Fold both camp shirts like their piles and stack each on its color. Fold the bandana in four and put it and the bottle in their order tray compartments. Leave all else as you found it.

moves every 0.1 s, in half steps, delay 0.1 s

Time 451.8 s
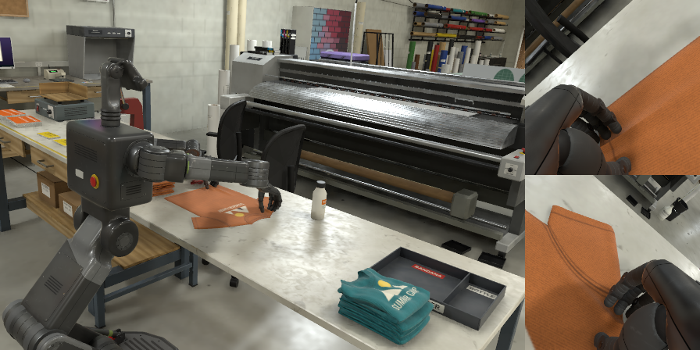C518 R517690716500600500569500572027t515524624i521567625m504566625r487567621l472568609e500620621 L450691779501600500431500427026t515475624i521435626m504434625r488434622l472433609e355635747

R500504497t500505500i500496500m500495500r500495500l501495500 Lt500496500i500506500m500504500r500505500l500505500
Rt500505500i500496500m500495500r500495500l501495500 Lt500496500i500506500m500504500r500505500l500505500
Rt501505500i500496500m500495500r500495500l500495500 Lt500495500i500506500m500504500r500505500l500505500
R499506496t501505500i500496500m500495500r500495500l500495500 Lt500495500i500506500m500504500r500505500l501505500
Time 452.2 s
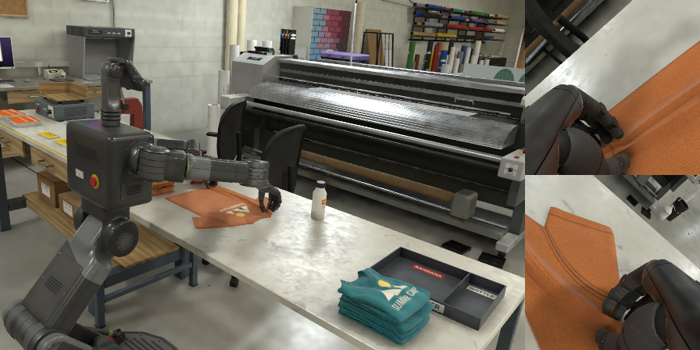C518 R517690716500600500569500572017t514529624i521562625m504560625r487560621l473562609e500620621 L450691779501600500431500427016t515472624i521442626m504440625r488440622l472439609e355635747

Rt500505500i500496500m500495500r500495500l500495500 Lt500495500i500506500m500504501r500505500l501505500
Rt500505500i500496500m500495500r500495500l500495500 Lt500495500i500506499m500504500r500505500l500505500
R500506497t500505500i500496500m500495500r500495500l500495500 Lt500494500i500507498m500505500r500505500l500504500
Rt500506500i500496500m500495500r500495500l500495500 Lt500494500m500505500r500505500l500504500
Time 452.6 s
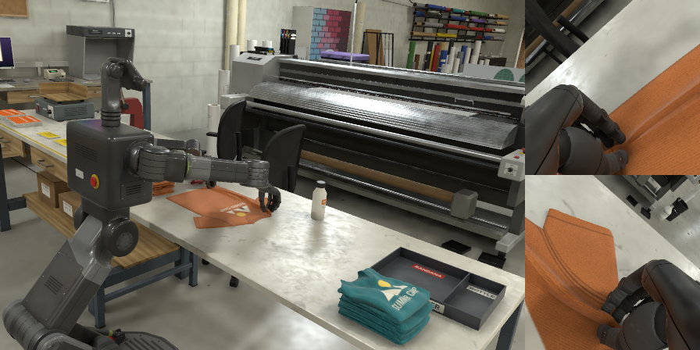C518 R517690716500600500569500572006t515534625i521557625m504553625r487554622l472555609e500620621 L450691779501600500431500427006t515467625i521449626m504445625r487447622l472445609e355635747

Rt500506500i500496500m500495500r500495500l500495500 Lt500498499m500505500r500506500l500505500
Rt500507500i500495500m500495500r500495500 Li500501500m500505500
Rt500502499i500495500 Lt500496499
Ri500493499m500498499 Lt500490498i500503499m500500499
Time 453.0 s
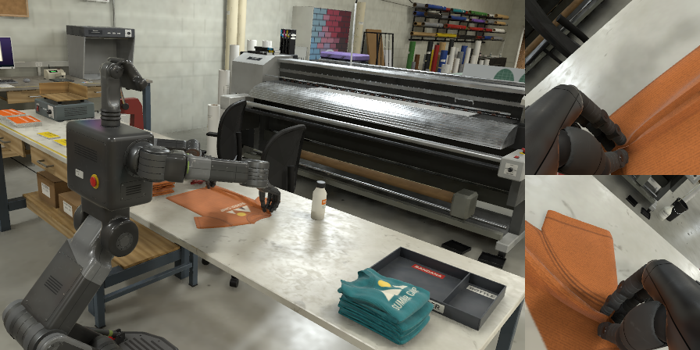C518 R517689716500600500569500572002t515535626i521554626m504550627r487548622l472550609e500620621 L450691779501600499431500427003t515468625i521450626m504450626r487453622l472451609e356635747

Rt501508498i500496499m500497499 Lt501486497i499505498m500501499
Rt501514497i500496498m500496498 Lt501484496i499506498
Rt501518496i499494498m501495498 Lm500502499
R499506496t502525492i499490496m501493497 L496504501t502479493i499511496m501505498
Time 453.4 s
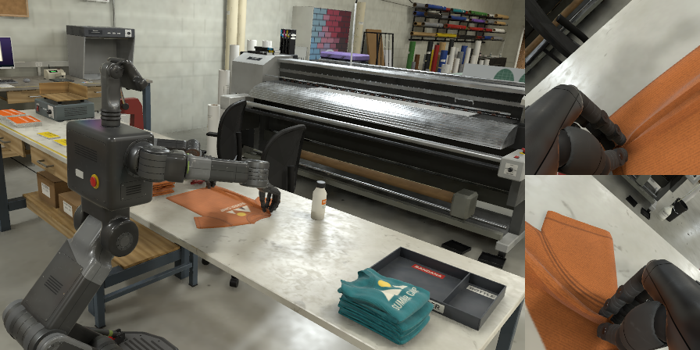C518 R517689716500600500569500572001t515535626i522552626m503550626r487547622l472549609e500620621 L450691779500600499431500428001t515465625i521449626m504449626r487453622l472451609e356635747

R499500496t504533486i498484493m501490495 L494500503t503470487i499516493m501508496
R499494496497502500500t504535484i498482492m501489494 L494492503t503469486i498517492
R499484496 L491484502499498501500t504469486i500518492
R497474494 L493474501
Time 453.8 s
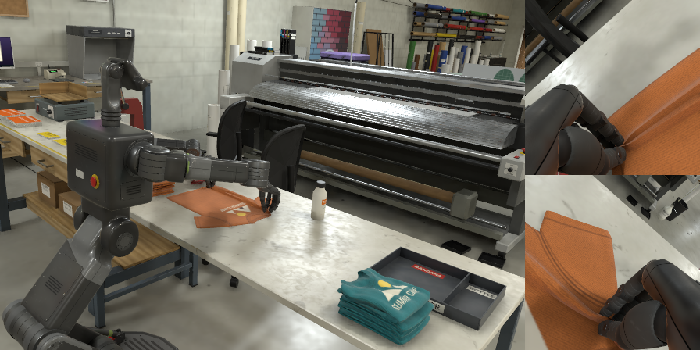C518 R517689716500600499570501572000t515538626i521553626m502550627r487547622l472549609e500620621 L450690780500600499431499427000t515462624i521448626m504450625r487453622l472451609e355635747

R499466496 L494468500i497518492m500508496
R497464497 L499464499
R497466500 L499464499
R499468499 L501464499i497519492
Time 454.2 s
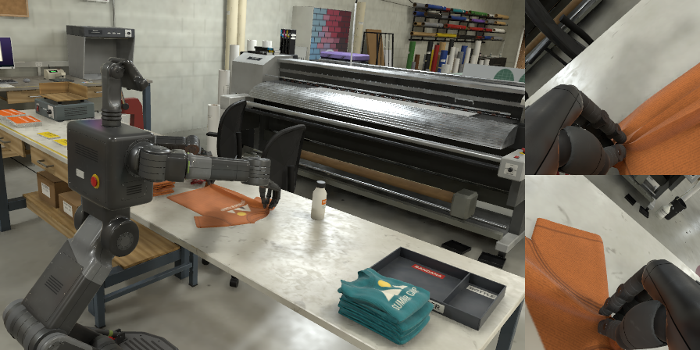C518 R517683716500600499570501572000t516538625i521553626m502550627r487547622l472549609e501617620 L449685780500600499432499427000t515461624i522448626m503451625r487453622l472451609e354632748

R500468500 L499466499
R499466499 L499466499t503471487
R499466499 L499468499
R497472497 L499472499
